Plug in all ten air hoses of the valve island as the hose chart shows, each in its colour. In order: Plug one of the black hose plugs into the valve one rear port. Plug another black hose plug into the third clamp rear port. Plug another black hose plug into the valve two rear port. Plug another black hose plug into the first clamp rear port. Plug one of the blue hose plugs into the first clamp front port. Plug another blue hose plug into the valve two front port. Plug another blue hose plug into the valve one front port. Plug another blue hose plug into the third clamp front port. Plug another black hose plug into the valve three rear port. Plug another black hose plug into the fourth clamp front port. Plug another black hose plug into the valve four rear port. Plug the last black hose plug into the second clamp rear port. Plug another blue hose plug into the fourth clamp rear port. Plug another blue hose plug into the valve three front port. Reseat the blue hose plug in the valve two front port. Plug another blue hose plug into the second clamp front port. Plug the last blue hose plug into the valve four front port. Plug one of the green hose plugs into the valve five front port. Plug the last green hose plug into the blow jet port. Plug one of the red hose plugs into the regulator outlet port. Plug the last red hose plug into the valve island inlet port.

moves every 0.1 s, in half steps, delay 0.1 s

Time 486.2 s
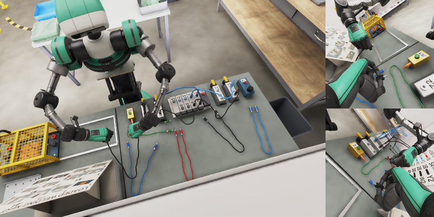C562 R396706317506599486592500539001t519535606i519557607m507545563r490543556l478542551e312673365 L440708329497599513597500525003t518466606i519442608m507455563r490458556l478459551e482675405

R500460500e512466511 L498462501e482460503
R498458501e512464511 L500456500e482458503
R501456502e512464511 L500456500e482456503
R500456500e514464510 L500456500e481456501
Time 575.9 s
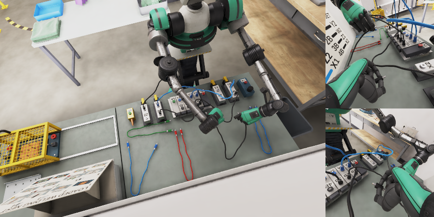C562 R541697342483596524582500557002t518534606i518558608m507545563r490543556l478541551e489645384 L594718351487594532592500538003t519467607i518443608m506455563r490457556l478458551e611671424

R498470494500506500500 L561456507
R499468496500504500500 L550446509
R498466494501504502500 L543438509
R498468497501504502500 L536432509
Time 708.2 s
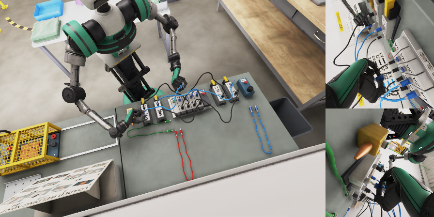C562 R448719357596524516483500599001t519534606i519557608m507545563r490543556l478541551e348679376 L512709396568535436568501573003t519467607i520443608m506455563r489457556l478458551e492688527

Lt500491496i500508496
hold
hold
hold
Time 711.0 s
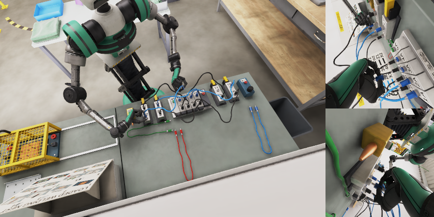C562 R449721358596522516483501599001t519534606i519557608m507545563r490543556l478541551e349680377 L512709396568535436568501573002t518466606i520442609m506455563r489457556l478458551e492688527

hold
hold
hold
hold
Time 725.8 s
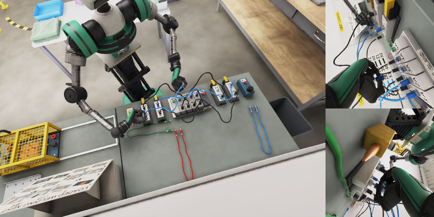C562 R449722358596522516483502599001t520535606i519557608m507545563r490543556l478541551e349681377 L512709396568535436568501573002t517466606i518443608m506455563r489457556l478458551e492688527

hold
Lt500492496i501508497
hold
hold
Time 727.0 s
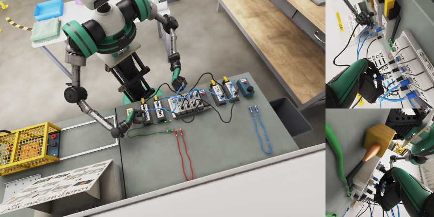C562 R449723358596522516483502599001t520535606i518557608m507545563r490543556l478541551e350681377 L512709396568535436568501573002t515465605i518442609m506455563r489457556l478458551e492688527

hold
hold
hold
hold
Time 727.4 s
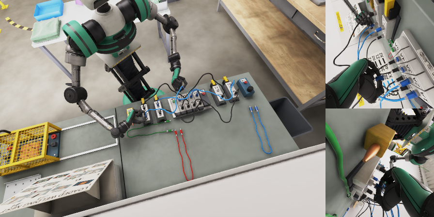C562 R449723358596522516483502599001t520535606i518557608m507545563r490543556l478541551e350681377 L512709396568535436568501573002t515465605i519442609m506455563r489457556l478458551e492688527

hold
R499496503
hold
hold
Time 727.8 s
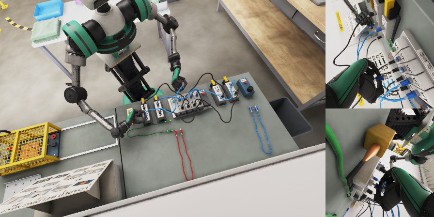C562 R449722358596522516483502599001t520535606i518557608m507545563r490543556l478541551e349681377 L512709396568535436568501573002t515465605i519442609m506455563r489457556l478458551e492688527

R502500503500500500500
R501502502
R503506501
R500508500
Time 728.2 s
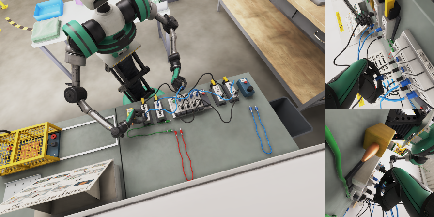C562 R449722359596522516483502599001t520535606i518557608m507545563r490543556l478541551e350681377 L511709396568535436568501573002t515465605i519442609m506455563r489457556l478458551e492688527

R500500500 Lt503493497
hold
Rt501514493
hold
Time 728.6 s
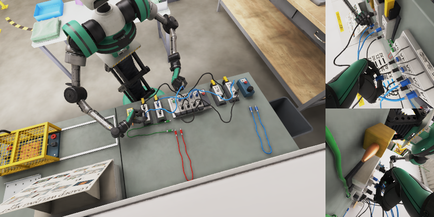C562 R449722358596522516483502599001t520535606i518557608m507545563r490543556l478541551e350681377 L512709396568535436568501573002t516465605i519442609m506455563r489457556l478458551e492688527

hold
hold
hold
hold
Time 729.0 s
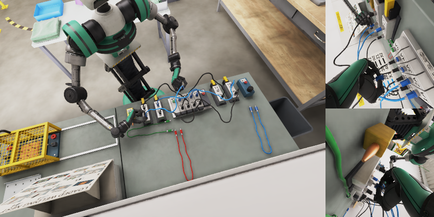C562 R449722358596522516483502599001t520535606i518557608m507545563r490543556l478541551e350681377 L511709396568535436568501573002t517465605i519442609m506455563r489457556l478458551e492688527

hold
hold
hold
hold
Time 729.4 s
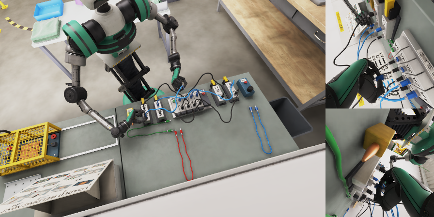C562 R449722358596522516483502599001t520535606i518557608m507545563r490543556l478541551e350681377 L511709396568535436568501573002t517465605i519442609m506455563r489457556l478458551e492688527

hold
Rt500513493i504485488
hold
hold
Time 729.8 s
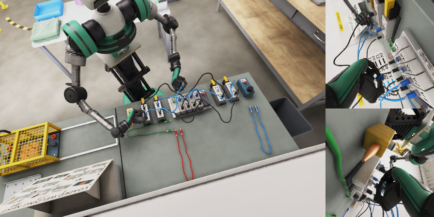C562 R449722358596522516483502599001t520535606i518557608m507545563r490543556l478541551e350681377 L511709396568535436568501573002t517465605i519442609m506455563r489457556l478458551e492688527

Lt501493498i501509494
hold
hold
hold
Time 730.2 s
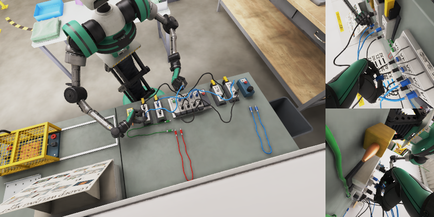C562 R449722358596522516483502599001t520535606i518557608m507545563r490543556l478541551e350681377 L512709396568535436568501573002t517466606i518443608m506455563r489457556l478458551e492688527

hold
hold
hold
hold
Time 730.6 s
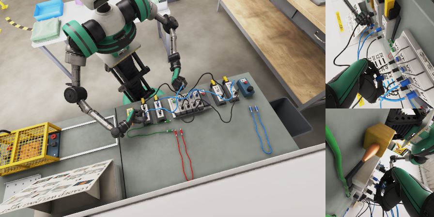C562 R449722358596522516483502599001t520535606i518557608m507545563r490543556l478541551e350681377 L512709396568535436568501573003t516466606i518443608m506455563r489457556l478458551e492688527

hold
hold
Rt499513494
hold
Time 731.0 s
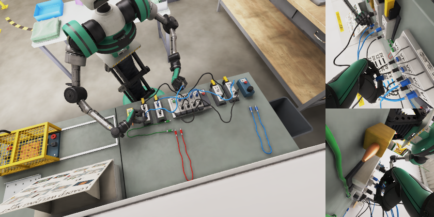C562 R449722358596522516483502599001t520535606i518557608m507545563r490543556l478541551e350681377 L512709396568535436568501573003t516466607i518443608m506455563r489457556l478458551e492688527

hold
hold
Lt502492496i502508496
hold
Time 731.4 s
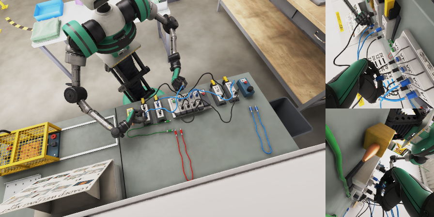C562 R449722358596522516483502599001t519535606i518557608m507545563r490543556l478541551e350681377 L512709396568535436568501573003t516466607i518443608m506455563r489457556l478458551e492688527

hold
R501502502
R501504502
R500506500
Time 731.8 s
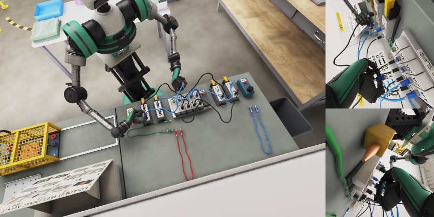C562 R449722358596522516483502599001t519535606i518557608m507545563r490543556l478541551e350681377 L511709396568535436568501573003t517466606i520443608m506455563r489457556l478458551e492688527

hold
R496502501
hold
R494502499
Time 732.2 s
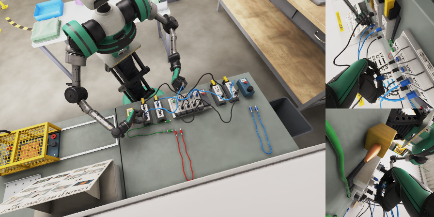C562 R449723358596522516483502599001t518535606i518557608m507545563r490543556l478541551e350681377 L512709396568535436568501573002t517466606i520443608m506455563r489457556l478458551e492688527

R494502499
hold
R494500499
R494502499
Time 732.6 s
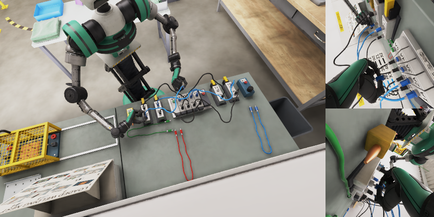C562 R449723358596522516483502599001t517535606i519557607m507545563r490543556l478541551e350681377 L512709396568535436568501573002t517466606i520443608m506455563r489457556l478458551e492688527

hold
R496502501
hold
hold
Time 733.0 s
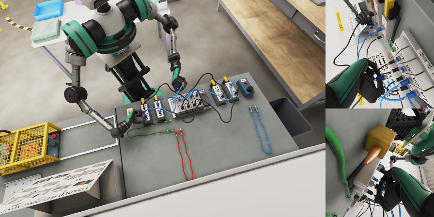C562 R448723358596522516483502599001t517534607i519556607m507545563r490543556l478541551e349681377 L512709396568535436568501573002t517466606i520443608m506455563r489457556l478458551e492688527

hold
hold
hold
hold
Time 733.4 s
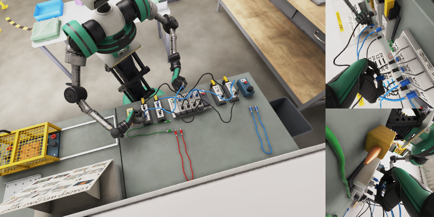C562 R448723358596522516483502599001t517534607i519556607m507545563r490543556l478541551e349681377 L512709396568535436568501573002t517466606i520443608m506455563r489457556l478458551e492688527

hold
hold
hold
Lt502491495i500507496
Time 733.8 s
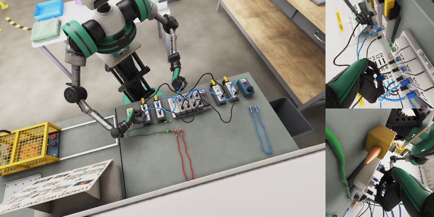C562 R448723358596522516483502599001t517534607i519556607m507545563r490543556l478541551e349681377 L512709396568535436568501573002t517466606i520443608m506455563r489457556l478458551e492688527

hold
hold
Rt502514492
hold
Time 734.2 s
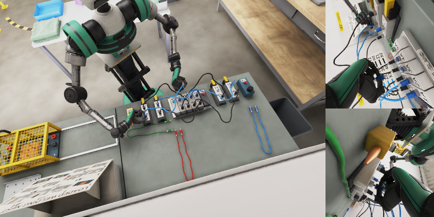C562 R448723358596522516483502599001t517534607i519556607m507545563r490543556l478541551e349681377 L512709396568535436568501573002t517465605i518442608m506455563r489457556l478458551e492688527

hold
hold
hold
hold
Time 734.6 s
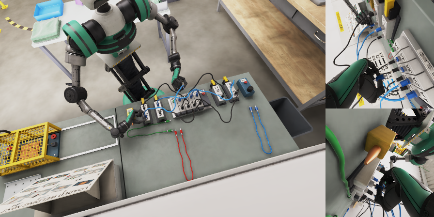C562 R448723358596522516483502599001t517534607i519556607m507545563r490543556l478541551e349681377 L512709396568535436568501573002t517465605i518442608m506455563r489457556l478458551e492688527

Lt502493497i502508496
hold
hold
hold
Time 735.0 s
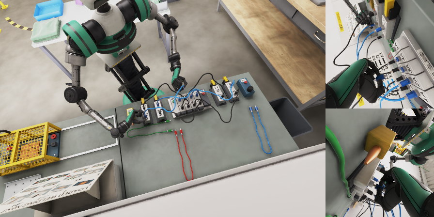C562 R448723358596522516483502599001t517534607i519556607m507545563r490543556l478541551e349681377 L512709396568535436568501573002t518465605i519442608m506455563r489457556l478458551e492688527

hold
hold
Ri503486490
hold
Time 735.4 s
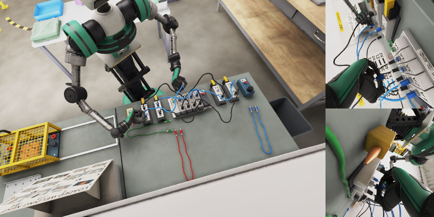C562 R448723358596522516483502599001t517534607i519556607m507545563r490543556l478541551e349681377 L512709396568535436568501573002t518465605i519442608m506455563r489457556l478458551e492688527

hold
hold
Rt503515492
hold
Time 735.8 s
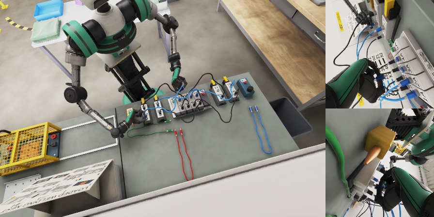C562 R448723358596522516483502599001t517534607i519556607m507545563r490543556l478541551e349681377 L512709396568535436568501573002t518465605i519442608m506455563r489457556l478458551e492688527

R497504499
R497506499
R499508498
R500508500
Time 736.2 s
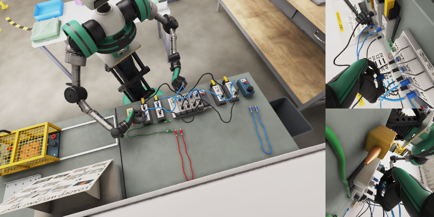C562 R448724358596521516483502599001t517535607i519557607m507545563r490543556l478541551e350681377 L512709396568535436568501573002t518465605i519442608m506455563r489457556l478458551e492688527

R500510500
hold
R497510499
hold
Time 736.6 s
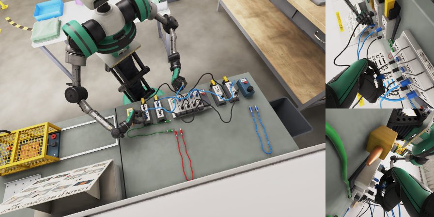C562 R449724358596521516483502599001t517535607i519557607m507545563r490543556l478541551e350681377 L511709396568535436568501573002t518465605i519442608m506455563r489457556l478458551e492688527

hold
hold
hold
hold
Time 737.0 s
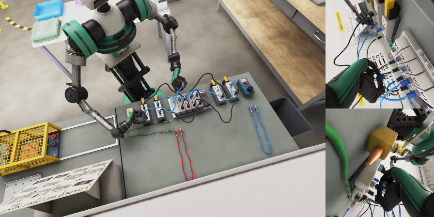C562 R448724358596521516483502599001t516535607i519557607m507545563r490543556l478541551e350681377 L511709396568535436568501573002t518465605i519442608m506455563r489457556l478458551e492688527

hold
Rt504515491i502486491
hold
hold
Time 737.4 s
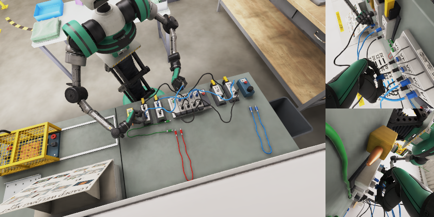C562 R449724358596521516483502599001t517535607i520557607m507545563r490543556l478541551e350682377 L511709396568535436568501573002t518465605i519442608m506455563r489457556l478458551e492688527

R499506498
hold
Lt500493497i501509495
hold
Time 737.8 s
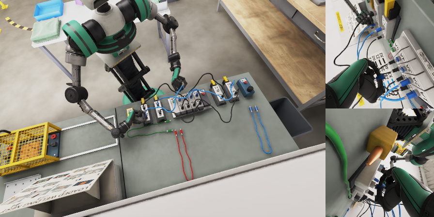C562 R449724359596521516483502599001t517535607i520557607m507545563r490543556l478541551e350682377 L511709396568535436568501573002t518465605i519442608m506455563r489457556l478458551e492688527

hold
hold
hold
hold
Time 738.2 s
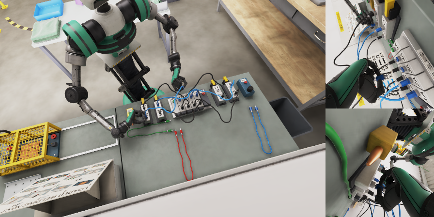C562 R449724359596521516483502599001t517535607i520557607m507545563r490543556l478541551e350682377 L511709396568535436568501573002t517465605i519442608m506455563r489457556l478458551e492688527

Rt505515491
hold
hold
hold
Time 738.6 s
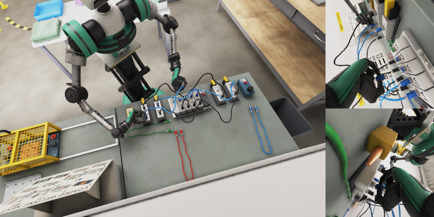C562 R449724359596521516483502599001t517535607i520557607m507545563r490543556l478541551e350682377 L511709396568535436568501573002t517465605i519442608m506455563r489457556l478458551e492688527

hold
hold
hold
hold
